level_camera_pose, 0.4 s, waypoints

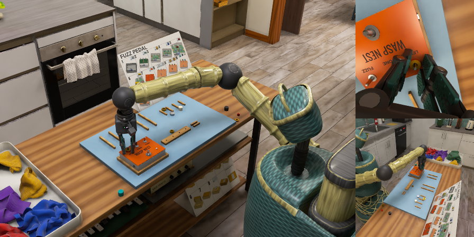R -202 997 1252, 0 100 0, -99 0 -14, 22. Base. Camera 1080, 0 57 83, 100 0 0
R450749563500600500401500486022 B500500500

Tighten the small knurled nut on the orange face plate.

R450750563500600500447500415022
